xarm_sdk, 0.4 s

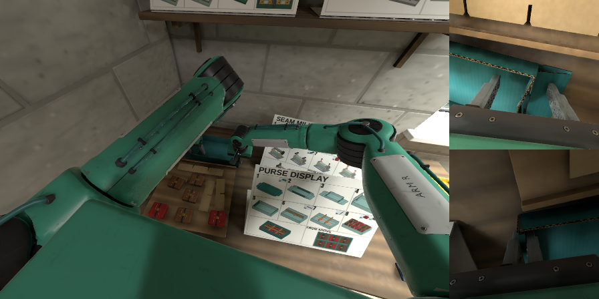R 609 92 889, 14 1 -99, -6 100 0, 9. L 599 330 891, 11 -20 -97, -7 98 -21, 75. Base. Head 17 49. Camera 131 23 1525, 63 19 -75, 29 -96 0
right.set_servo_cartesian([609.1, 91.9, 889.2, -180.0, 8.0, -176.3])
right.set_gripper_position(67)
left.set_servo_cartesian([599.1, 330.2, 891.4, -168.0, 5.6, -175.0])
left.set_gripper_position(576)
base.move(0.0, 0.0, 0.0)
head.move(17.1, 48.6)

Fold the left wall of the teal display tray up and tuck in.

right.set_servo_cartesian([608.6, 92.7, 887.2, -180.1, 8.0, -176.2])
right.set_gripper_position(0)
left.set_servo_cartesian([599.0, 343.8, 901.0, -167.2, 5.7, -174.9])
left.set_gripper_position(578)
head.move(17.3, 48.6)
